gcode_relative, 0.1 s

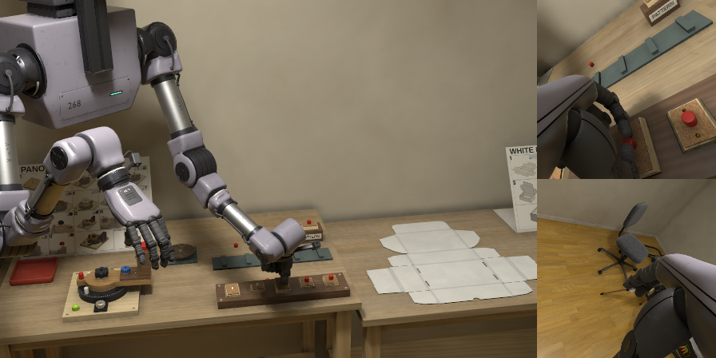R 488 -203 1243, 0 0 -100, 100 0 0, 96, tips 15 -12 123, 26 105 124, 5 106 125, -16 106 122, -40 102 103. L 388 324 882, 0 0 -100, 85 -52 0, 1, tips 15 -34 109, 22 -56 110, 5 -44 64, -12 -42 57, -28 -39 52. Base. Camera 1451 -933 1879, -61 69 -38, 76 65 -2

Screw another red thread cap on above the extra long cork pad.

T2 G91 G1 X0.0 Y0.0 Z0.0 A0.0 B0.0 C0.0 S0.0
T2 M100 (middle) 0.0 0.1 1.1
